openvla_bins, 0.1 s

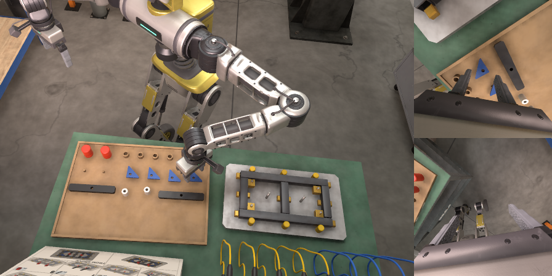R -506 -285 1082, -6 52 85, -75 -59 31, 110. L -43 116 1059, -5 51 86, -73 56 -38, 51. Base. Camera 1032, 6 -52 -85

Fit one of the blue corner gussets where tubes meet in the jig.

128 128 128 128 128 128 255 128 129 129 128 128 127 112 128 128 128
